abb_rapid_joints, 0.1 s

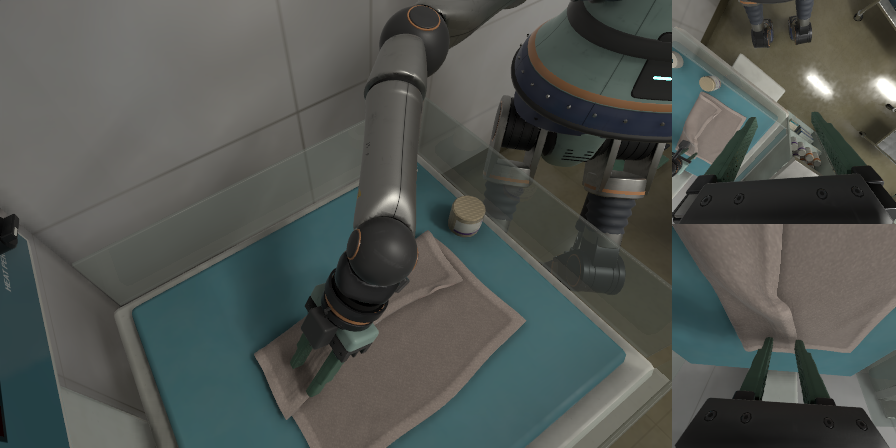R joints 90 36 -106 41 76 -61 58, 663 -465 33, 35 -36 -86, 71 71 0, 32. L joints 133 4 -104 69 133 -97 63, 411 -8 304, 0 0 -100, 0 100 0, 80. Torso joints 318. Camera 791 -361 573, -55 -18 -81, -21 97 -7
T_ROB_R: MoveAbsJ [90.1,35.5,-106.4,41.4,76.4,-61.5,58.4], vmax, fine, tool0;
T_ROB_R: g_MoveTo 31.7;
T_ROB_L: MoveAbsJ [133.1,4.3,-103.6,69.3,133.4,-97.2,62.6], vmax, fine, tool0;
T_ROB_L: g_MoveTo 80.0;
Set_torso [317.7];

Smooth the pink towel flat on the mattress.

T_ROB_R: MoveAbsJ [90.3,35.9,-106.3,41.9,76.3,-61.7,58.5], vmax, fine, tool0;
